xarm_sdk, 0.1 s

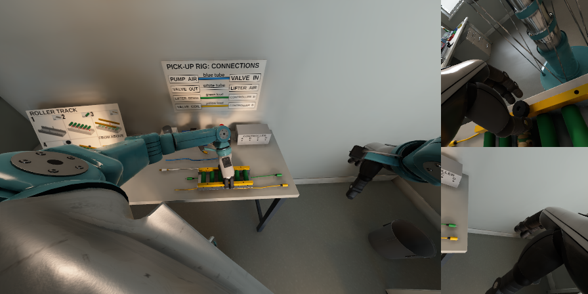R 458 -114 347, 0 0 -100, 100 0 0, 96, tips 15 -12 123, 21 106 124, 4 106 125. L 396 226 73, 0 0 -100, 55 83 0, 34, tips 15 -22 125, 24 -71 126, 6 -71 125. Base. Head 35 47. Camera 101 46 669, 56 39 -73, 57 -82 0
right.set_servo_cartesian([458.3, -114.1, 347.0, 180.0, 0.1, 90.0])
right.set_gripper_position(850)
right.move_thumb(15.0, -12.0, 123.1)
right.move_index(21.2, 105.6, 124.3)
right.move_middle(4.0, 106.3, 125.3)
left.set_servo_cartesian([395.9, 226.0, 72.6, 179.9, -0.1, 146.6])
left.set_gripper_position(301)
left.move_thumb(15.0, -22.1, 124.7)
left.move_index(24.0, -71.1, 125.6)
left.move_middle(6.1, -71.2, 125.0)
base.move(0.0, 0.0, 0.0)
head.move(35.1, 47.1)

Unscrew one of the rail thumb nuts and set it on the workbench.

right.set_servo_cartesian([458.6, -114.4, 346.7, 180.0, 0.0, 90.0])
left.set_servo_cartesian([396.5, 225.2, 71.6, 179.9, -0.1, 147.1])
left.set_gripper_position(230)
left.move_thumb(15.0, -29.1, 124.7)
left.move_index(24.0, -66.1, 125.6)
left.move_middle(6.0, -67.2, 125.0)
base.move(-0.2, 0.0, 0.0)
